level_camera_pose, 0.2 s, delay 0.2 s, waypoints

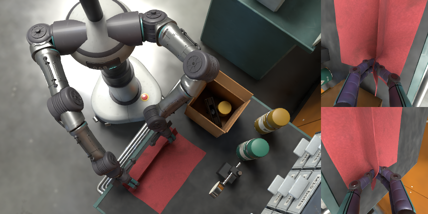R -91 1223 -37, 51 77 -39, 62 -64 -46, 0, tips 0 -2 97, 8 5 98, -8 4 99. L 31 1224 121, 31 90 -31, -70 44 56, 0, tips 0 3 97, 8 -3 98, -8 -5 98. Camera 1257, 0 98 19, 100 0 0
R477806241551577461562436454000t500500500i500500500m500500500 L508806280531590469430544556000t500500500i500500500m500500500

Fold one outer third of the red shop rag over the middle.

R478806241551577461562436454000t500505496i500496497m500495496 L508806280531590469430544556001t500495496i500503497m500504497
